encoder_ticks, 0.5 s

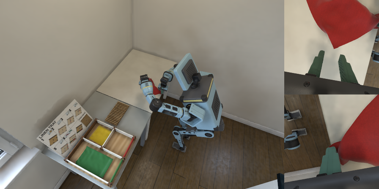R joints 116 23 -80 109 84 -99 -6, 453 -51 813, 0 0 -100, 100 4 0, 0. L joints 138 23 -92 72 -71 84 -41, 620 87 939, 4 -26 -97, -100 0 -4, 33. Torso joints 285. Base. Camera 183 1139 2191, 26 -59 -77, -89 -45 4
3368,2305,1137,3293,3008,927,1976,0,3623,2308,1004,2866,1241,3009,1585,33,285,0,0,2048

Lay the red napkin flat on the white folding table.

3376,2309,1138,3326,2995,923,2002,14,3623,2309,1004,2868,1241,3009,1586,32,285,0,0,2048
